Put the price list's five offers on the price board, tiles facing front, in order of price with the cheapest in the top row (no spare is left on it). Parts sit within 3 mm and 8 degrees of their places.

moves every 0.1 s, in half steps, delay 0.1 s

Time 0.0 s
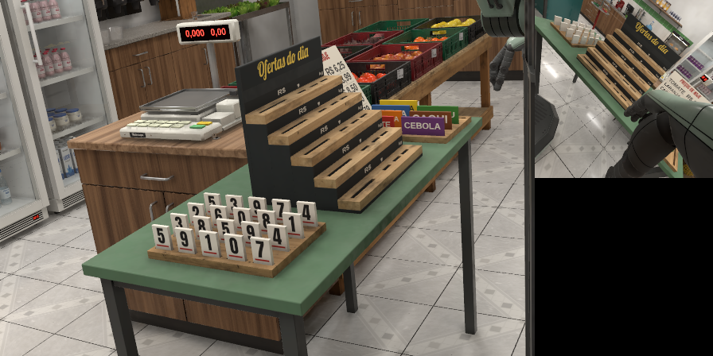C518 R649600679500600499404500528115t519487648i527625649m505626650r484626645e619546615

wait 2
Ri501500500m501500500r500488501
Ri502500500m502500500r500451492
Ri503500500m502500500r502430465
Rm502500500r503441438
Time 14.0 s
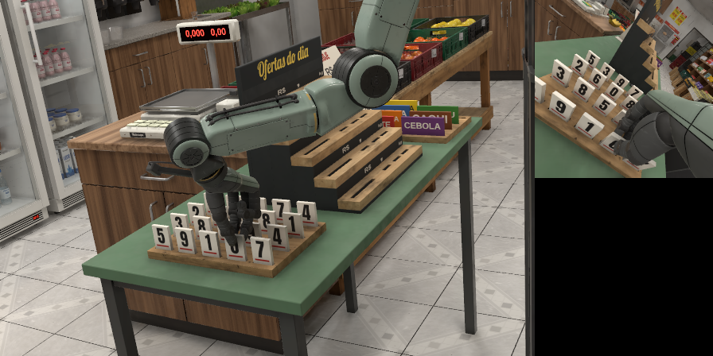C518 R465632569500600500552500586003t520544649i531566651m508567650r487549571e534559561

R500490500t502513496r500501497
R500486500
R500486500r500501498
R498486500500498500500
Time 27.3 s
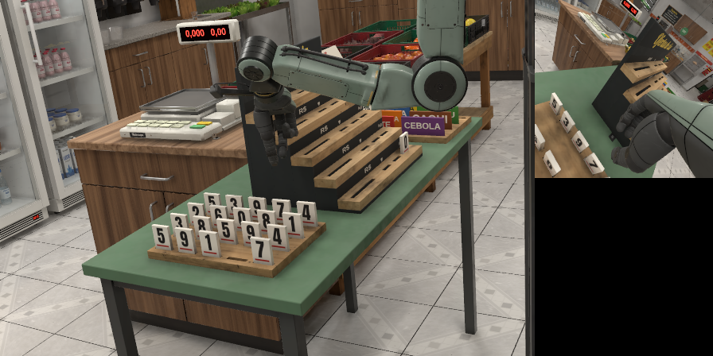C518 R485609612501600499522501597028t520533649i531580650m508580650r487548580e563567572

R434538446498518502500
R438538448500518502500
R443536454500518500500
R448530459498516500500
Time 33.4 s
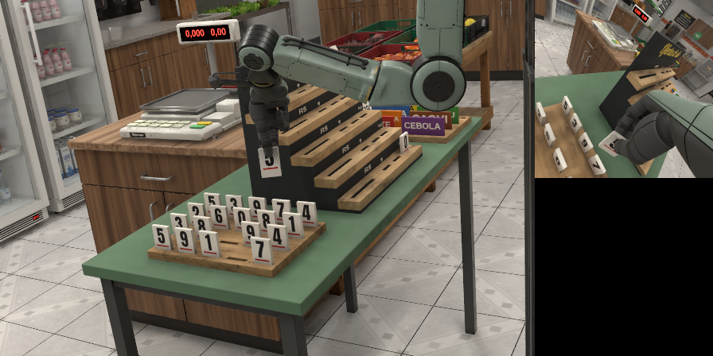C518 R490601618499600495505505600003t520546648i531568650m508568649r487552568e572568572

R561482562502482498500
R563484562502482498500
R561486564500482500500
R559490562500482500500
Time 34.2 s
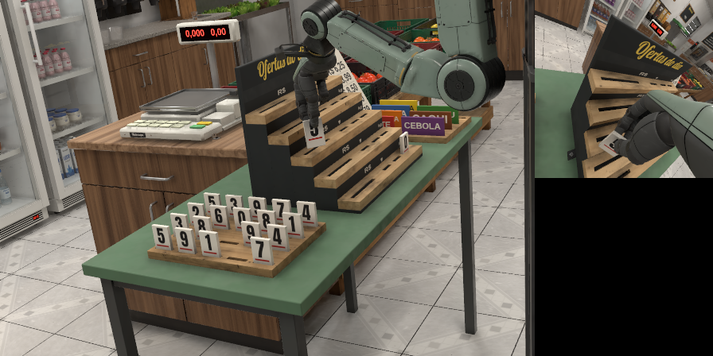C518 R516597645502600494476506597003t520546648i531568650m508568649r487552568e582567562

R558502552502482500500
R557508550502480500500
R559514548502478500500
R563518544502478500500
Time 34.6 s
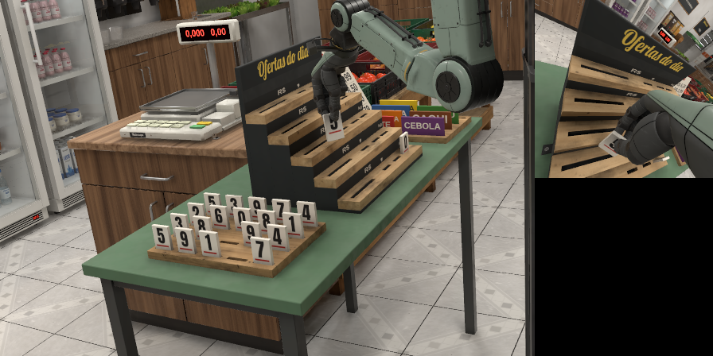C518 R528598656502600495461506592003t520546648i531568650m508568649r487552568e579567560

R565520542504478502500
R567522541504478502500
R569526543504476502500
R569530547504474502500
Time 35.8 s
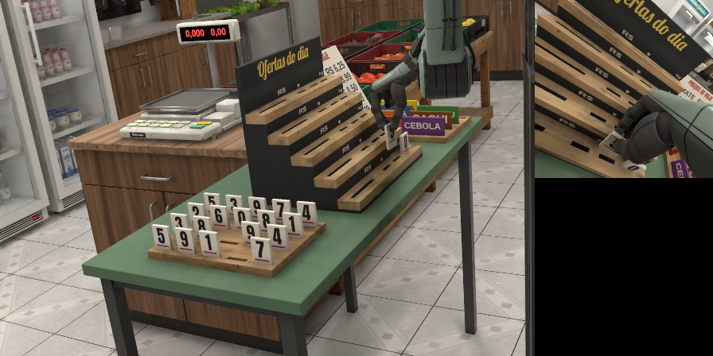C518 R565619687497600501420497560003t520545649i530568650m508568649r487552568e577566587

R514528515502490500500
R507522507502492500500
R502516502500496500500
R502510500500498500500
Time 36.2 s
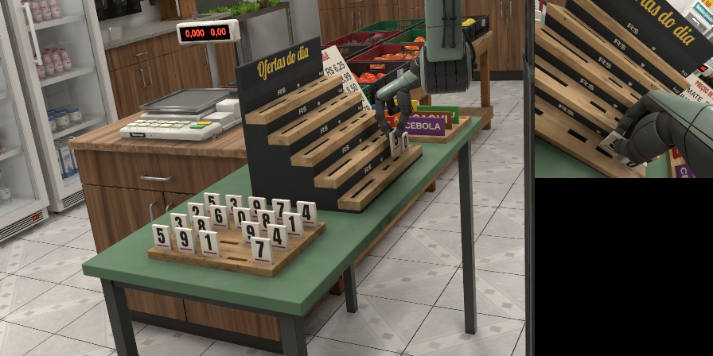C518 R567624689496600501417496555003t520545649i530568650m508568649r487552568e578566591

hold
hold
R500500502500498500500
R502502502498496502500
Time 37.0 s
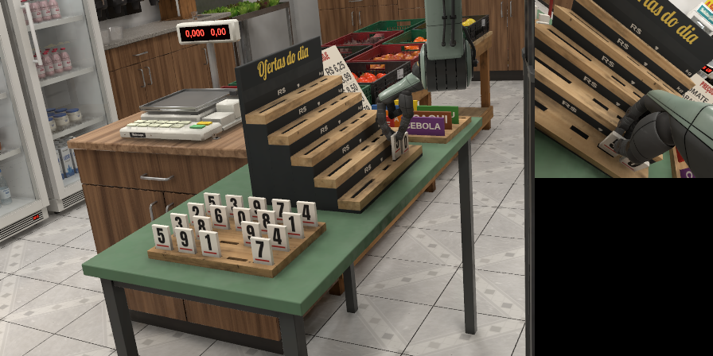C518 R567625689494600499414495551003t520545649i530568650m508568649r487552568e579565594

hold
hold
hold
R502502500
R502504498
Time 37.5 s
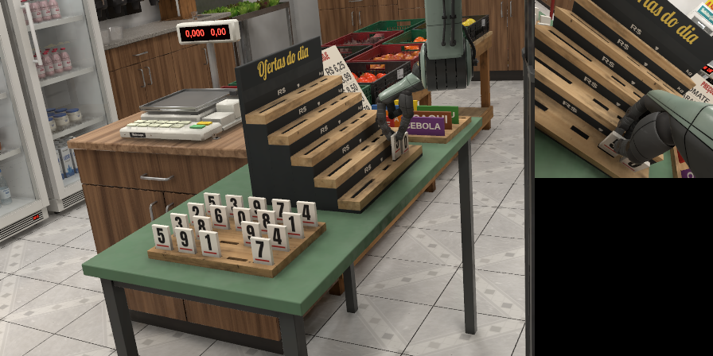C518 R567625689494600499414495551003t520545649i530568650m508568649r487552568e579565595

R500504500
R498504500
R500504500
R500506500
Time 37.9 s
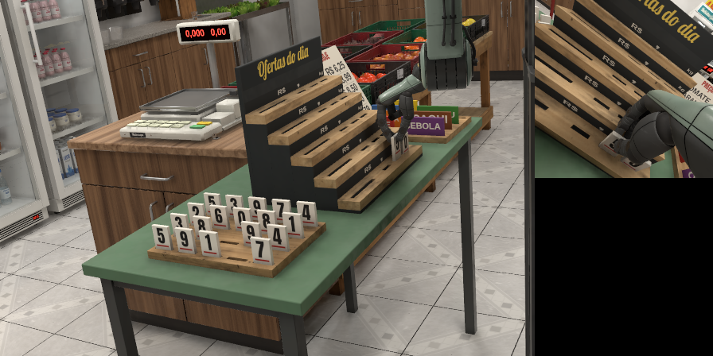C518 R567626689494600499414495551003t520545649i530568650m508568649r487552568e579565595

R500508500
R500508500m499495498
hold
hold
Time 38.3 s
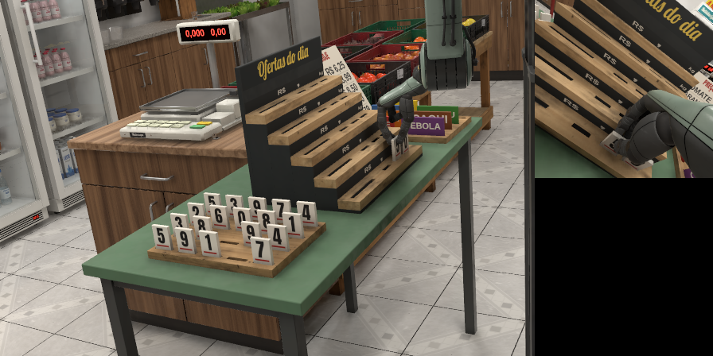C518 R567628689494600499414495551003t520545649i530568650m508568649r487552568e579565595

hold
Rt501506498i500497498m500498499
Rt500501500i500499500m501500500
Rt500499500i500501500m500501500
hold
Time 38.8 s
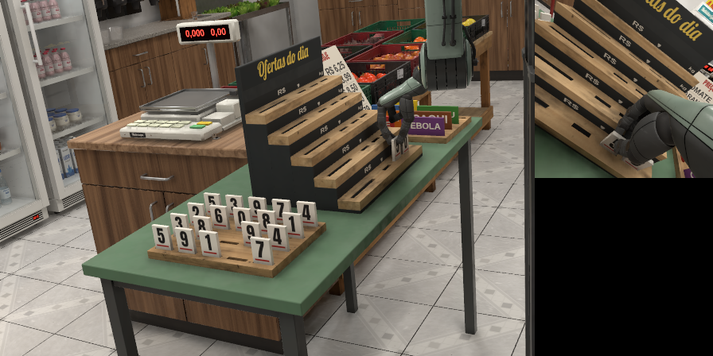C518 R567628689494600499414495551005t520544649i531569650m508569650r487552568e579565595

Rt500499500i500501500m499501500
Ri500501500m500501500
Rt500498500i500502500m500502500
hold
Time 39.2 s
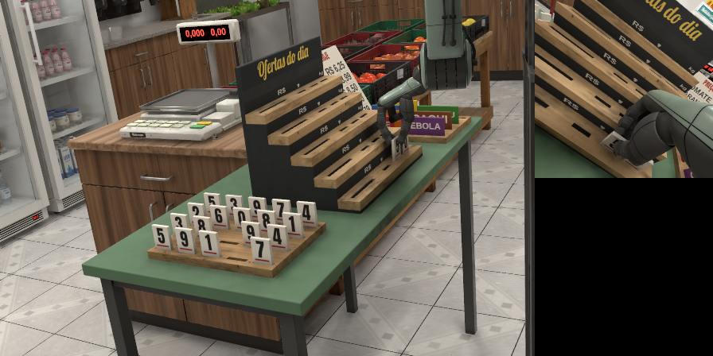C518 R567628689494600499414495551008t520543649i531570650m508570650r487552568e579565595

hold
hold
hold
R500496500m500501500
R500490500
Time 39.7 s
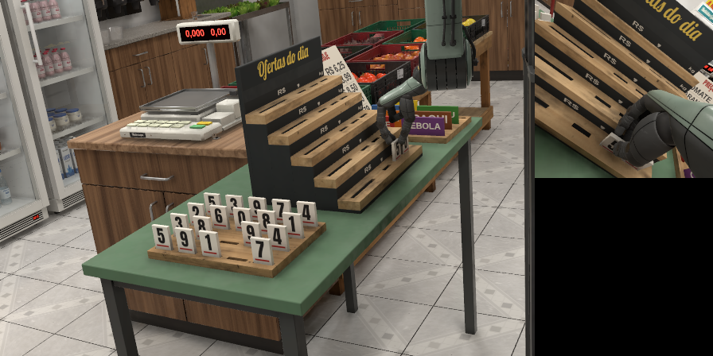C518 R567628689494600499414495551010t520541649i531571650m508571649r487552568e579565595

R502486498r500498503
R502482498m500499500r500499506
R502480500r500499506
R500486500r500499507
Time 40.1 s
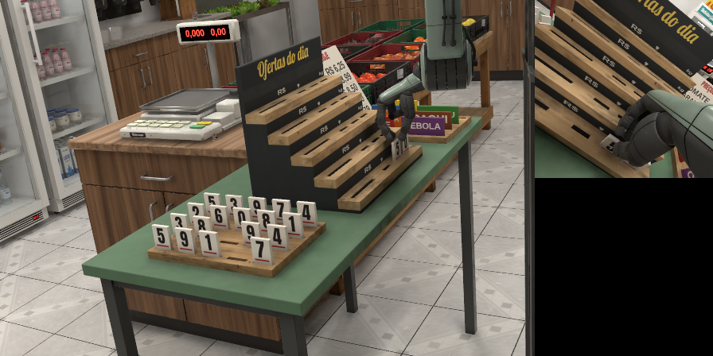C518 R568624689494600499414495551010t520542649i531571650m508571649r487551572e579565594

R500494500r500499505
R500498500m500501500r500498505
hold
hold
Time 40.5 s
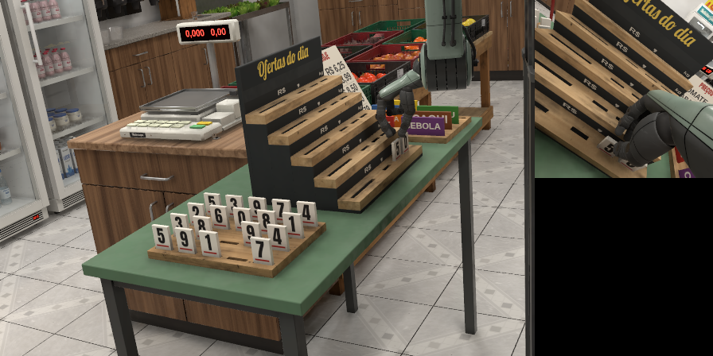C518 R568623689494600499414495551010t520542649i531571650m508571649r487549579e579565594

R498492498500502500500t500496500i500503500m500503501
R496484496500504500500t500493500i500506500m500506500
R489478491500508500500t500492500i500508500m500508500
R480474486500512500500
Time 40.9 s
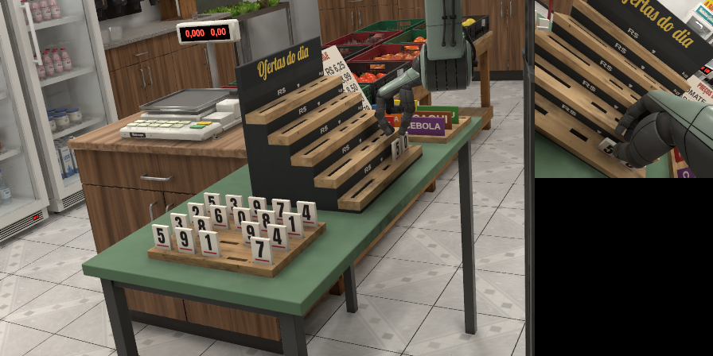C518 R567621689494600499415495553019t520537649i531575650m508576650r487548580e578566592

R472472479500514500500
R461470476500514498500
R453468469500516498500
R442468464500518498500
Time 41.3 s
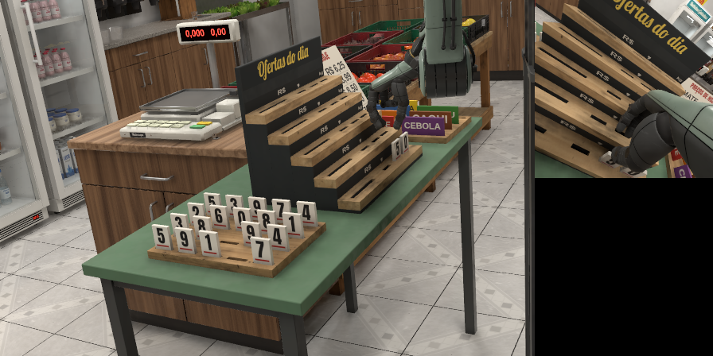C518 R560614684495600500421496562028t520533649i531580650m508580650r487548580e575567582

R433466457500522498500
R427466453498524498500
R424466449498524498500
R426468449500524500500
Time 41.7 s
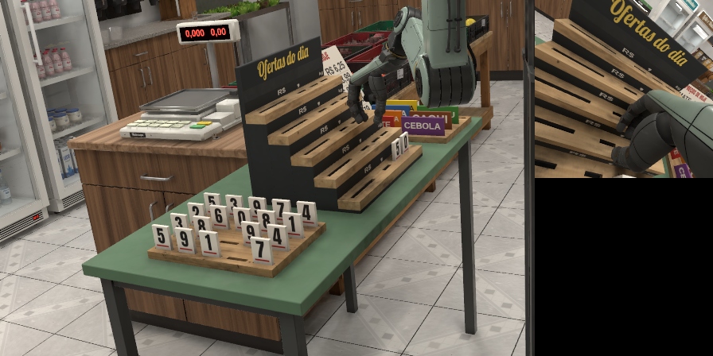C518 R545607674497600499433499574028t520533649i531580650m508580650r487548580e573568569

R429470451500524500500
R431474451498522500500
R435478452498522500500
R437482454498522500500
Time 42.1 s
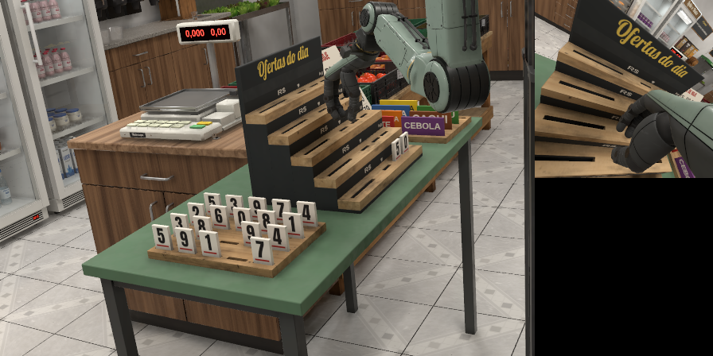C518 R530600663498600499448500585028t520533649i531580650m508580650r487548580e577567561

R437484454498522500500
R441488454498520500500
R443490452498520502500
R443492450500520502500
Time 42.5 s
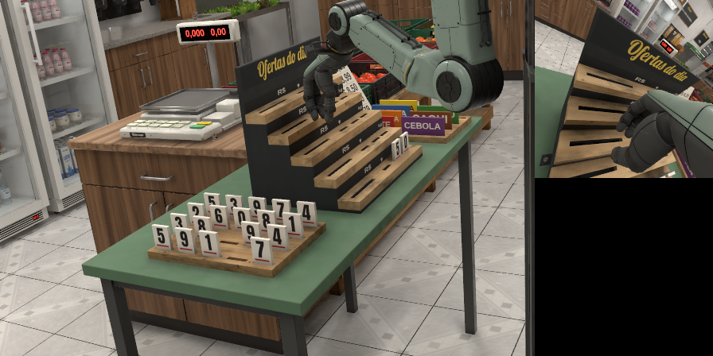C518 R517597653499600499463501593028t520533649i531580650m508580650r487548580e582567561

R443494450500520500500
R443496450498522500500
R440500448498522502500
R438504446498522502500
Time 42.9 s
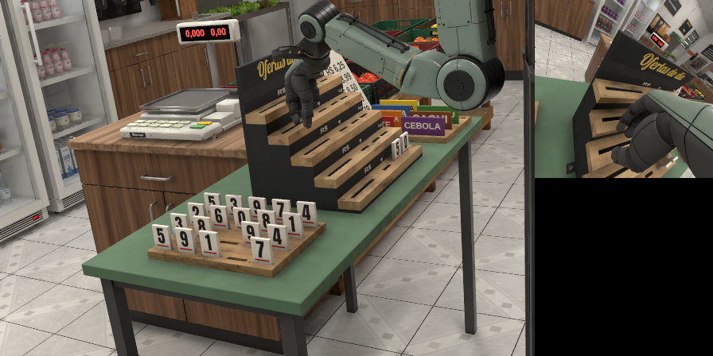C518 R504596641499600500479500598028t520533649i531580650m508580650r487548580e581567566

R436510442498524500500
R430512441500526500500
R426520441498526500500
R426526443498524500500
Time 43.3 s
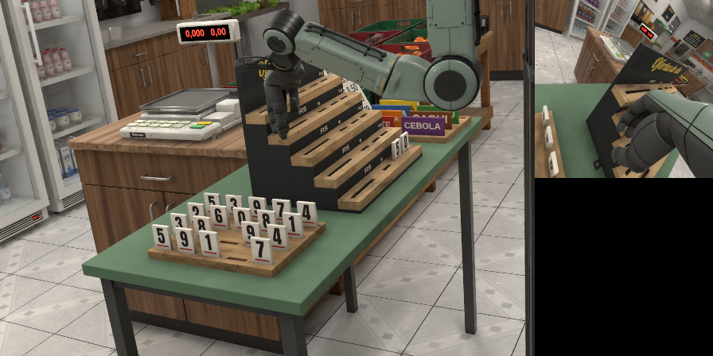C518 R490598628498600501498499600028t520533649i531580650m508580650r487548580e571568572

R426530445498524498500
R428534447498526500500
R428534449498526500500
R427534451496524500500
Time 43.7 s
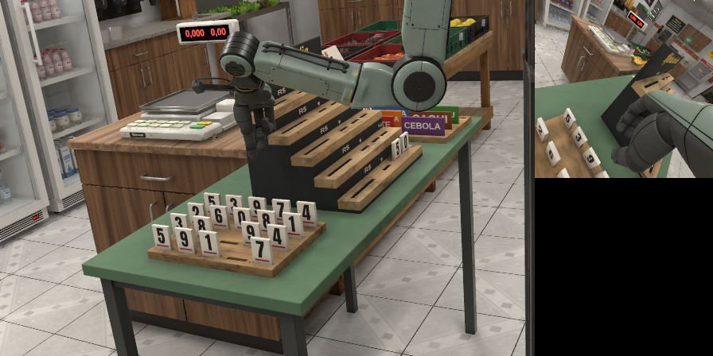C518 R474605616499600502518499598028t520533649i531580650m508580650r487548580e554566573

R425534453496522500500
R429538455498522500500
R435538458498522500500
R444538463498520500500
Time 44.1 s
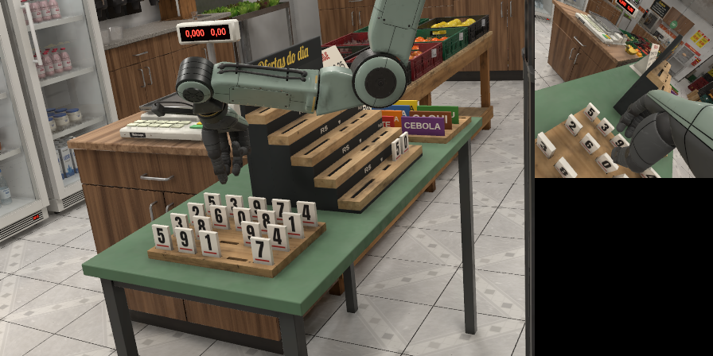C518 R458613606499600501535499594028t520533649i531580650m508580650r487548580e535560572

R453536473498516500500
R462536478498514500500
R472534483498512502500
R481530488498510502500
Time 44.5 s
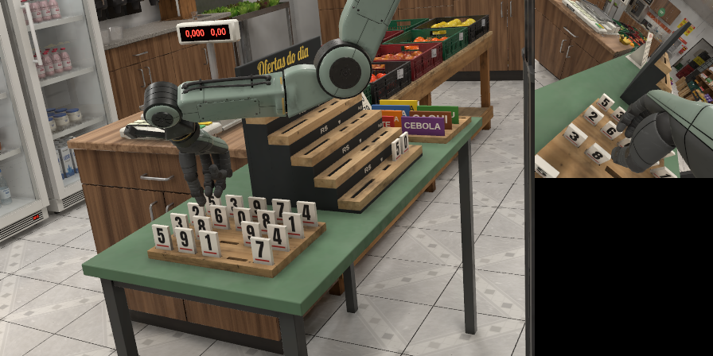C518 R449622600500600501547500588028t520533649i531580650m508580650r487548580e522554571

R489522493500508502500
R496514498500506500500
R498508500
hold
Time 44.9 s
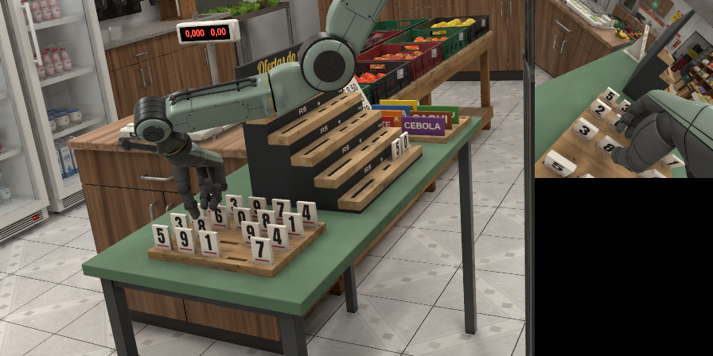C518 R446626598500600501552500586028t520533649i531580650m508580650r487548580e518551571

hold
hold
R500504500
R498508500
R498510502500502500500
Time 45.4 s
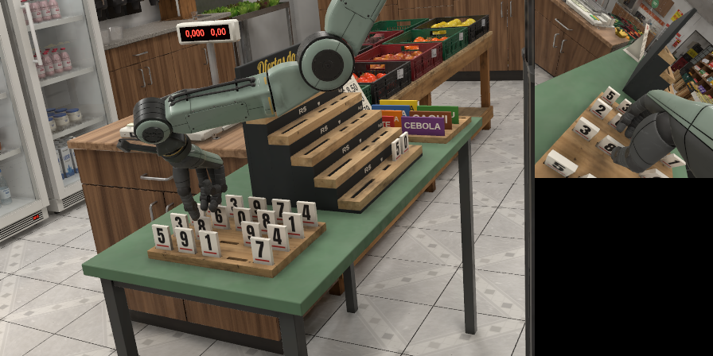C518 R446627598499600500551500586028t520533649i531580650m508580650r487548580e517551571

R498512502
R498514502502502500500
R498516500502502500500
R500514500
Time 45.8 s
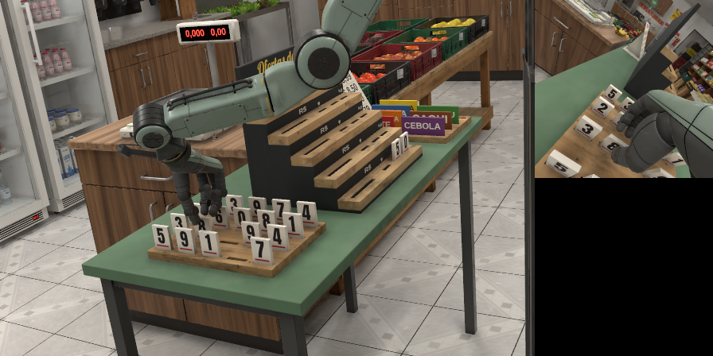C518 R446630599500600501553499585028t520533649i531580650m508580650r487548580e515550571

R498510500
hold
hold
hold
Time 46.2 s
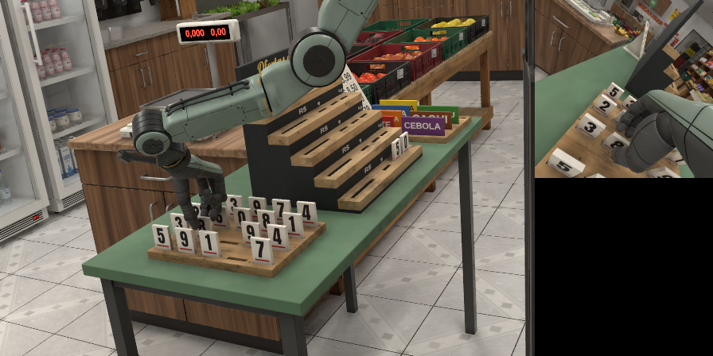C518 R446632599500600501553499585028t520533649i531580650m508580650r487548580e514549571

Rt500505500i500496500m500497500
Rt500506500i500494500m500495500
Rt500506500i500494500
Rt500505500i500494500m500495500
Rt500505500i500494500m500495500
